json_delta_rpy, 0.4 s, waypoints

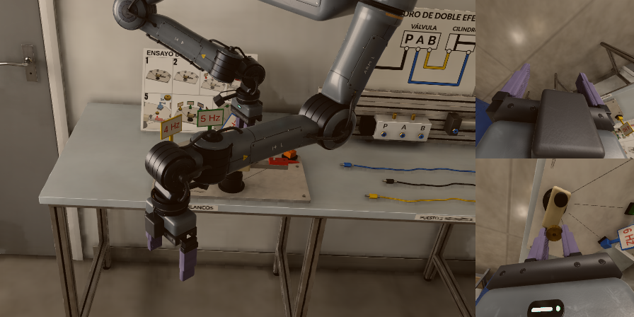R 10 -153 183, 0 0 -100, -17 -99 0, 29. L 518 183 242, 0 0 -100, 0 -100 0, 94. Base. Camera 949 779 925, -60 -61 -53, -74 67 7

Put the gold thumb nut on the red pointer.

{"right": {"position": {"x": -45.9, "y": 40.6, "z": -1.9}, "rotation": {"roll": 0.1, "pitch": -0.1, "yaw": 37.5}, "grip": 0.00}, "left": {"position": {"x": 0.2, "y": -0.1, "z": 0.0}}, "base": {"forward": -0.1, "left": -0.1, "turn_left": 0.0}}
